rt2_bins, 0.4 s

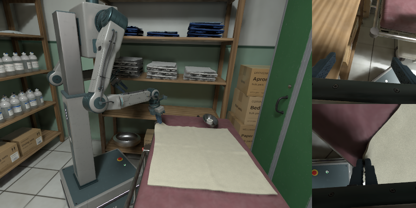R 329 -306 717, 28 -6 -96, 4 -100 7, 4. L 313 145 843, 57 -45 -68, -62 -78 0, 110. Camera -334 -1102 1199, 59 74 -33, 79 -61 2

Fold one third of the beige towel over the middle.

0 134 100 187 135 163 107 255 128 128 128 128 128 128 0
